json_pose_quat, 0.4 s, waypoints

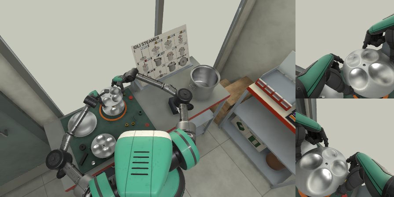R 644 -118 181, -7 24 -97, 94 34 1, 62, tips 11 -7 124, 13 97 126, 6 43 72, -10 40 64, -21 39 58. L 622 15 181, 2 -26 -97, -100 -1 -2, 61, tips 15 5 125, 15 -98 125, 7 -43 74, -10 -40 66, -21 -39 59. Base. Camera -116 91 1252, 46 -28 -84, -52 -86 0
{"right": {"position": [0.644, -0.118, 0.181], "rotation": [0.100, -0.568, -0.813, -0.078], "gripper": 0.062, "thumb": [0.011, -0.007, 0.124], "index": [0.013, 0.097, 0.126], "middle": [0.006, 0.043, 0.072], "ring": [-0.010, 0.040, 0.064], "little": [-0.021, 0.039, 0.058]}, "left": {"position": [0.622, 0.015, 0.181], "rotation": [0.086, 0.704, -0.698, 0.098], "gripper": 0.061, "thumb": [0.015, 0.005, 0.125], "index": [0.015, -0.098, 0.125], "middle": [0.007, -0.043, 0.074], "ring": [-0.010, -0.040, 0.066], "little": [-0.021, -0.039, 0.059]}, "base": [0.000, 0.000, 0.000]}

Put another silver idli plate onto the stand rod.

{"right": {"position": [0.643, -0.114, 0.175], "rotation": [0.100, -0.565, -0.815, -0.079], "gripper": 0.047, "thumb": [0.016, -0.005, 0.125], "index": [0.015, 0.098, 0.126], "little": [-0.021, 0.039, 0.059]}, "left": {"position": [0.623, 0.013, 0.176], "rotation": [0.086, 0.708, -0.694, 0.102], "gripper": 0.046, "thumb": [0.025, -0.003, 0.125], "middle": [0.007, -0.044, 0.074]}, "base": [0.000, 0.000, -0.001]}
